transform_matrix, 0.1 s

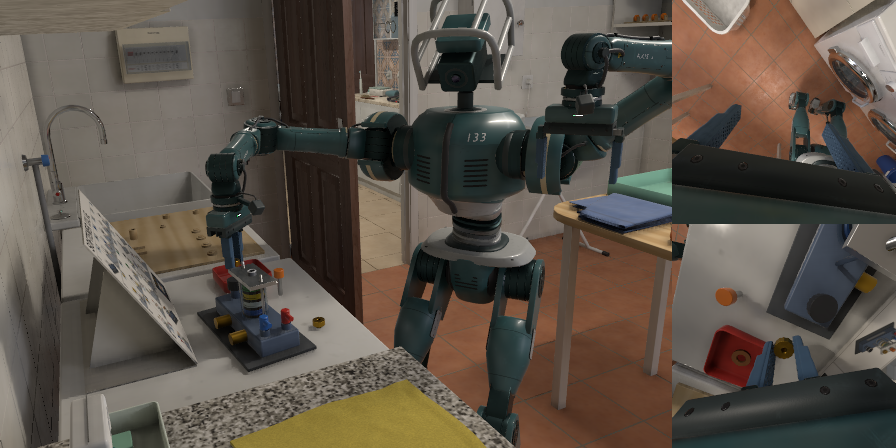R 514 -347 952, 0 1 -100, 98 18 0, 25. L 319 313 1157, 0 0 -100, 0 -100 0, 110. Base. Camera 1408 499 1411, -80 -52 -30, -53 85 -5
right matrix: -0.181 0.984 0.003 0.514 0.984 0.181 0.006 -0.347 0.005 0.004 -1.000 0.952; gripper: 0.025
left matrix: 1.000 0.001 0.001 0.319 0.001 -1.000 0.000 0.313 0.001 0.000 -1.000 1.157; gripper: 0.110
base: 0.000 0.000 0.000

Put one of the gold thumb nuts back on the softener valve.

right matrix: -0.628 0.778 -0.004 0.536 0.778 0.628 0.000 -0.322 0.002 -0.004 -1.000 0.990; gripper: 0.015
left matrix: 1.000 0.001 0.000 0.319 0.001 -1.000 0.000 0.313 0.000 0.000 -1.000 1.157
